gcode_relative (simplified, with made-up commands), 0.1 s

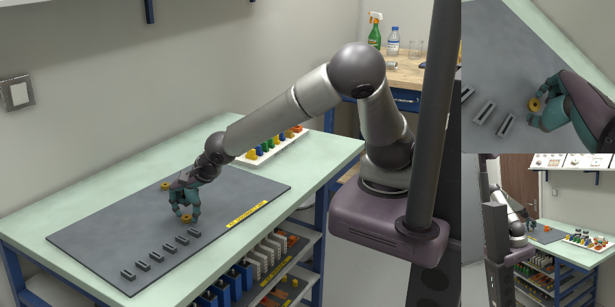R 456 316 29, 0 0 -100, 100 1 0, 23, tips 15 20 124, 15 73 126, 7 43 74, -10 41 66, -22 39 60. Base. Camera -256 1037 654, 56 -72 -41, -80 -60 -4

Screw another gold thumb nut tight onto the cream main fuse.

G91 G1 X0.3 Y0.1 Z-0.7 A0.0 B0.0 C0.0 S22.7
